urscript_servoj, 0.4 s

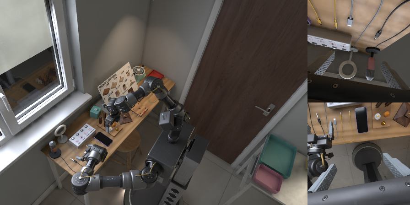R joints 142 -10 -114 84 -60 54 -173, 454 53 355, 0 0 -100, 0 -100 0, 110. L joints 91 41 -101 126 -67 -54 -19, 579 225 122, 76 -7 -64, 9 100 0, 110. Torso joints 633. Base. Camera -43 867 1744, 19 -63 -76, -88 -46 15
servoj([2.4808, -0.1669, -1.9933, 1.4715, -1.0476, 0.9468, -3.0115]) # right
rq_move(0) # right
servoj([1.5886, 0.7156, -1.7595, 2.1989, -1.1706, -0.9439, -0.3258]) # left
rq_move(0) # left
set_torso([0.633])
set_base([0.000, 0.000, 0.0000])

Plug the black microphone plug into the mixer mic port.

servoj([2.4823, -0.1668, -1.9938, 1.4701, -1.0480, 0.9491, -3.0130]) # right
servoj([1.4940, 0.7852, -1.7662, 2.1028, -0.9235, -0.9675, -0.6078]) # left
rq_move(93) # left
set_torso([0.632])
set_base([0.000, 0.000, -0.0001])
